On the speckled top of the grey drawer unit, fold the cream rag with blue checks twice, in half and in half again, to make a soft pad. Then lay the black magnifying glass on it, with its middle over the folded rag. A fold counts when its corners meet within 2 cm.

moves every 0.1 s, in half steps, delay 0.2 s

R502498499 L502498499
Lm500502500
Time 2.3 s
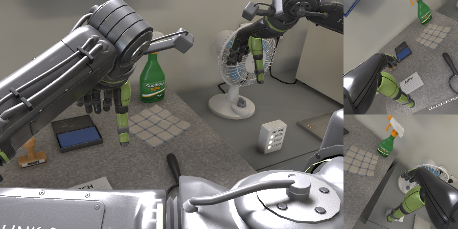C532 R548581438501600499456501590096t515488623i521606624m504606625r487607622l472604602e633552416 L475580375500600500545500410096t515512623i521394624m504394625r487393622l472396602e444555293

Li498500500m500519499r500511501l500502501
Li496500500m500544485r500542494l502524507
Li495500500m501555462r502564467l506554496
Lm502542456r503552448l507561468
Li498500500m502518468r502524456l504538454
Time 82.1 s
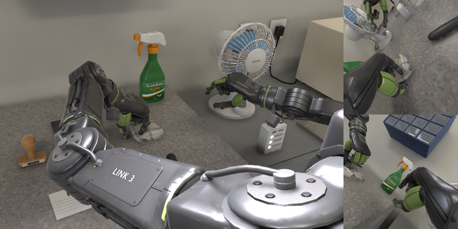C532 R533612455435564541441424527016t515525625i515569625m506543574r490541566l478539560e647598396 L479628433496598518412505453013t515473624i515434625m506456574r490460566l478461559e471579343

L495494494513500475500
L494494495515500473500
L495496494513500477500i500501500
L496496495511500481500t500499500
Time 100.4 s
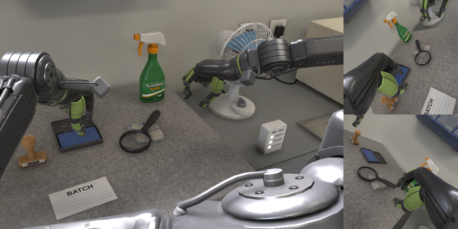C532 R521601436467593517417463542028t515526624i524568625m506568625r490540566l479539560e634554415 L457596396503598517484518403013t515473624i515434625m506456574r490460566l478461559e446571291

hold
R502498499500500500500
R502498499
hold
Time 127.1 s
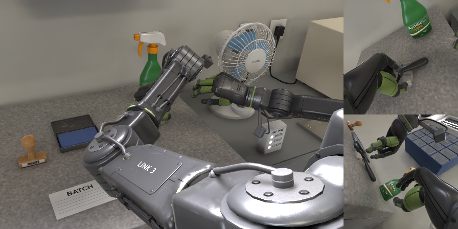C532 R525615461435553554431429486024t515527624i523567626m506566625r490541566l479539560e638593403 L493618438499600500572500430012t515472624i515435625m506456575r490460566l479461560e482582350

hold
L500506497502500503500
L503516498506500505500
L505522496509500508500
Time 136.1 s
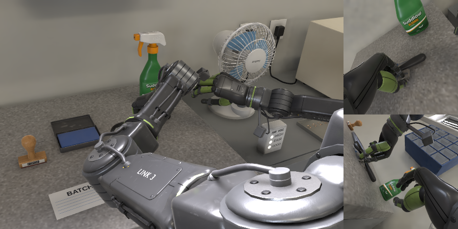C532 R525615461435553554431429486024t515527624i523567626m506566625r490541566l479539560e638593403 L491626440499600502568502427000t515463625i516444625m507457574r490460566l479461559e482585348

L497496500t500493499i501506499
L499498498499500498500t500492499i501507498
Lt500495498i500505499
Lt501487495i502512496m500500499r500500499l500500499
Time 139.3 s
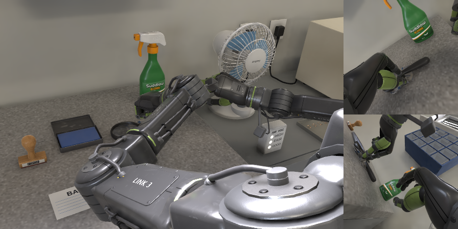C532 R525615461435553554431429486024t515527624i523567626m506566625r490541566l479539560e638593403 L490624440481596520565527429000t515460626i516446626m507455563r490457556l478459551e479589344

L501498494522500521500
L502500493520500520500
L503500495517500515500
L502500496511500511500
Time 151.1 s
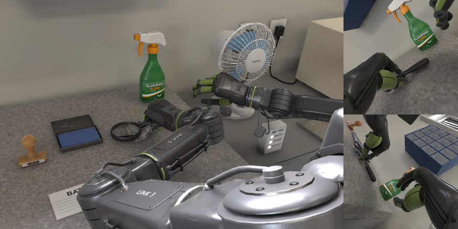C532 R525615461435553554431429486024t515527624i523567626m506566625r490541566l479539560e638593403 L492625439462583541557556439000t516460626i518446626m507456564r490457557l478459551e480595340

Lt499509499i498492500m500500503r500501505l500500504
Lt500504500i499496500m500500502r500500502l500500503
Li500499500m500500502r500500501l500500501
Lr500500501
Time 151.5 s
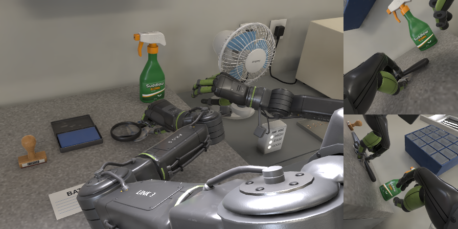C532 R525615461435553554431429486024t515527624i523567626m506566625r490541566l479539560e638593403 L492625439462583541557556439004t515467624i516440625m507456571r490460565l479461558e480595340

L500496497m499500502
L499494496t500499500
L499492496m500500501
L502490496
L505486494
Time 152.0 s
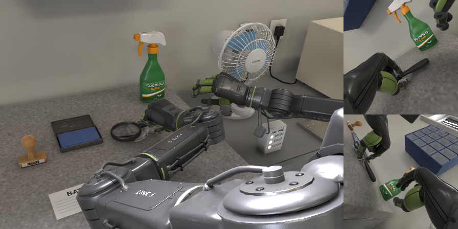C532 R525615461435553554431429486024t515527624i523567626m506566625r490541566l479539560e638593403 L492624438462583541557556439006t515468625i516438625m506456574r490460566l479461559e480595340

L505482491
L507476487
L510470487
L510470487e494488505
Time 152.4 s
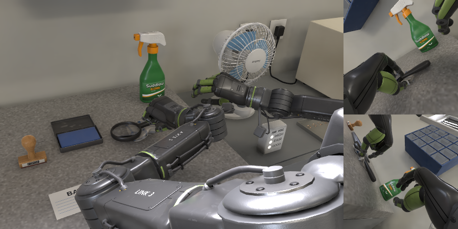C532 R525615461435553554431429486024t515527624i523567626m506566625r490541566l479539560e638593403 L493621437462583541557556440005t515468624i516438625m507456574r490460566l479461559e480594340

L509474488
L504484492
hold
hold
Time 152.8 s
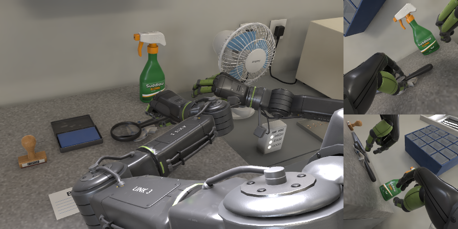C532 R525615461435553554431429486024t515527624i523567626m506566625r490541566l479539560e638593403 L496616435462583541557556440005t515468624i516438625m507456574r490460566l479461559e478592341

hold
R504486489494502495500 L490486480496504498500
R510476480485504491500 L476474460492510496500
R515464471480506488500 L463464440489516493500
R519458462476508486500 L456458428487518490500e426470434
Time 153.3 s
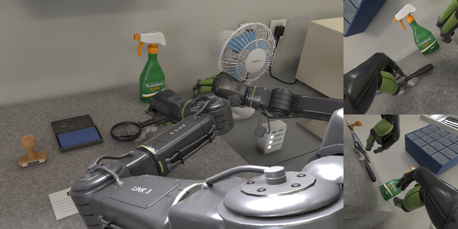C532 R526614461436555554430430488024t515527624i523567626m506566625r490541566l479539560e639592403 L495615434463584540556555438005t515468624i516438625m507456574r490460566l479461559e477592340

R519456460473508485500 L453454423485520491500e425460427
R519456460472508484500 L453452423485522491500e431456422
R520458461471508482500 L454454424484520490500e436450418
R522458463471508482500 L453454423484520490500e445448413
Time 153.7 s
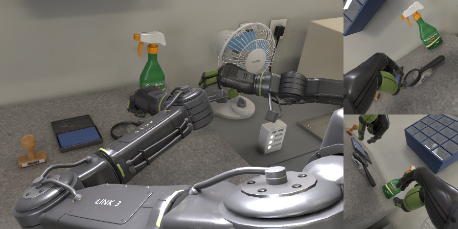C532 R529608455444567548424435502024t515527624i523567626m506566625r490541566l479539560e646580407 L487608422471588537551547428005t515468624i516438625m507456574r490460566l479461559e461586326

R523458464474508483500 L455454423484520490500
R521460466475508484500 L459456431485520491500
R515468471480506488500 L467464445489516493500
R511478479485504491500 L476474460491510495500
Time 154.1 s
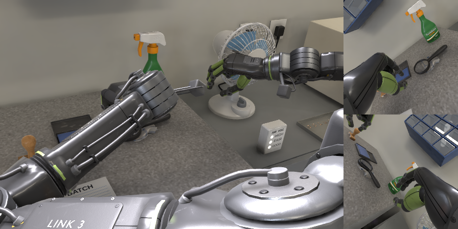C532 R535599447456583535417447519024t515527624i523567626m506566625r490541566l479539560e651564410 L477598405483594530542535416005t515468624i516438625m507456574r490460566l479461559e449575307

R507488489 L490486480
R503494498498500497500 L498494494499502498500
hold
hold
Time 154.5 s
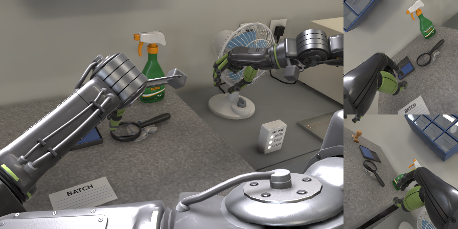C532 R538594441464590525414458530024t515527624i523567626m506566625r490541566l479539560e651558410 L471591394490596524535526410005t515468624i516438625m507456574r490460566l479461559e446569296

hold
hold
R502498496
hold
hold
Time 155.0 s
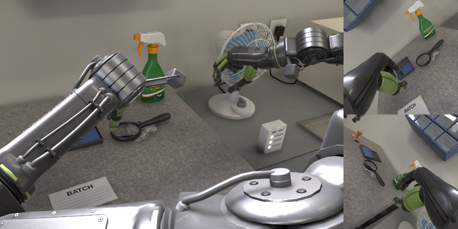C532 R538594441465590525414459530024t515527624i523567626m506566625r490541566l479539560e651557410 L471591394491597524534526410005t515468624i516438625m507456574r490460566l479461559e445569295

hold
hold
L502498499
hold
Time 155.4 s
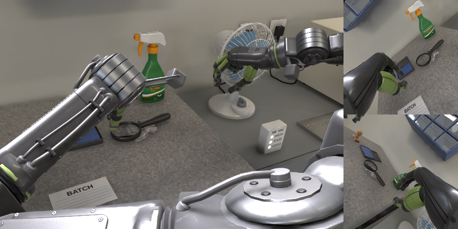C532 R538594441465590525414459530024t515527624i523567626m506566625r490541566l479539560e651558410 L471592394491597524535526410005t515468624i516438625m507456574r490460566l479461559e445569295

hold
hold
hold
hold
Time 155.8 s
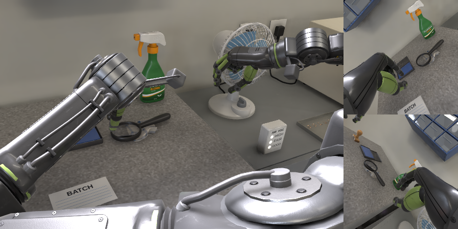C532 R538594441465590525414459530024t515527624i523567626m506566625r490541566l479539560e651558410 L471592394491597524535526410005t515468624i516438625m507456574r490460566l479461559e445569295

done
